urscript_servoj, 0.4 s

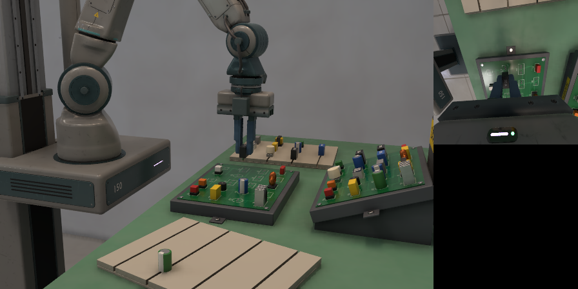R joints -30 15 -29 128 12 39 83, 429 25 74, -1 0 -100, 100 0 -1, 13. Torso joints 440. Camera 699 -937 327, -32 92 -24, 94 33 1
servoj([-0.5292, 0.2703, -0.5137, 2.2427, 0.2040, 0.6776, 1.4427])
rq_move(226)
set_torso([0.440])

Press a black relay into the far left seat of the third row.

servoj([-0.5107, 0.3232, -0.4833, 2.2618, 0.2527, 0.6118, 1.4111])
rq_move(255)
